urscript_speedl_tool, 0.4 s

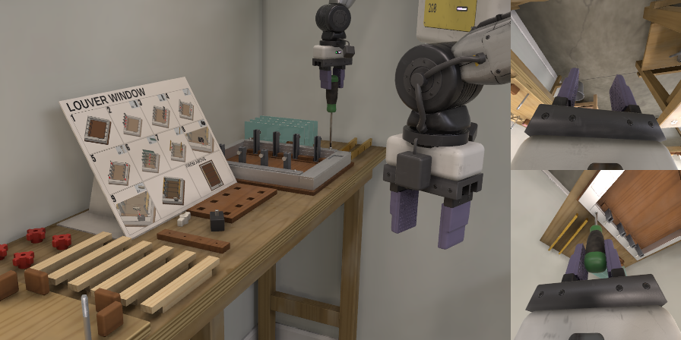R 208 222 1590, 2 100 0, -88 2 -47, 29. L 198 253 627, 0 100 -1, 66 0 -75, 52. Base. Camera 453, 0 28 96, 100 0 0

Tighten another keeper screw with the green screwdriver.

speedl(in_tool([-0.001, -0.002, 0.001, -0.01, 0.01, 0.60]), a=5) # right
rq_move(254) # right
speedl(in_tool([0.000, 0.000, 0.000, 0.00, 0.00, 0.00]), a=5) # left
rq_move(115) # left
set_base([0.000, 0.000, 0.000])
